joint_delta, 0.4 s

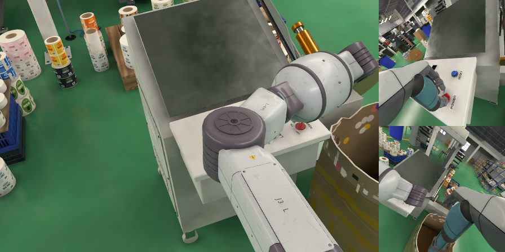R joints 109 59 -36 118 -110 105 -136, 677 -313 1106, 0 0 -100, 100 0 0, 119, tips 21 -14 152, 30 130 154, 6 130 155. L joints 124 4 -95 75 56 -101 114, 854 -124 811, 1 0 -100, -71 -70 -1, 17, tips 22 -39 154, 30 -78 154, 6 -76 155. Torso joints 288. Camera 108 396 1581, 73 -17 -66, -31 -94 -11

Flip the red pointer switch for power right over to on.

R498500500500499498500500 L495503487503495521492485t500492500i500508500m500510500 T501
